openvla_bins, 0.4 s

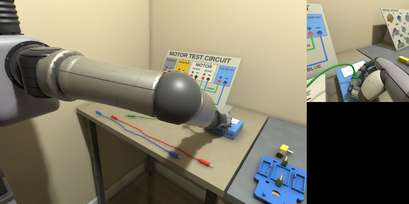R 261 70 743, 3 21 98, 100 -3 -2, 2, tips 17 27 91, 16 47 91, 6 37 53, -8 36 47. Base. Camera 404, 1 -92 -39

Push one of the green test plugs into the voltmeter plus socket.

128 130 129 128 128 128 1 128 128 128 128 128 128 128 128 128 128 128 128 128 128 128
